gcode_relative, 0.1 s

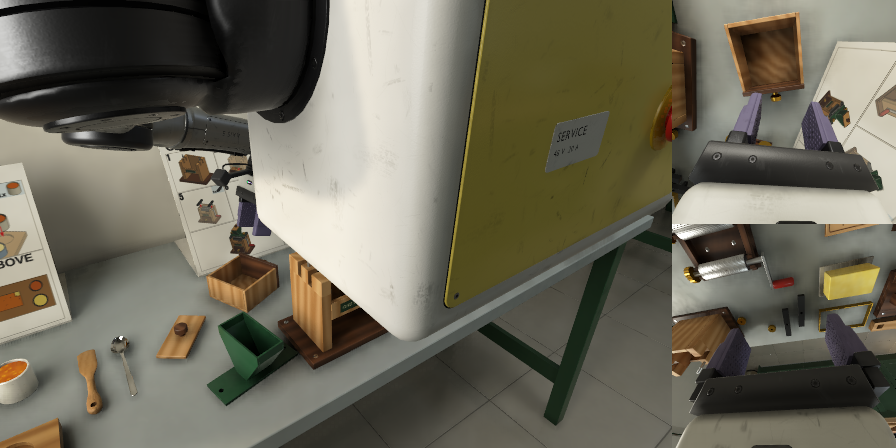R 389 -342 1069, 0 0 -100, 0 -100 0, 94. L 519 -18 971, -9 32 -94, 99 12 -6, 51. Base. Camera -189 258 1349, 74 -50 -45, -56 -83 -1

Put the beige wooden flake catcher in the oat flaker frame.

T2 G91 G1 X-0.9 Y-3.0 Z-4.4 A1.1 B-0.5 C3.6 S48.5
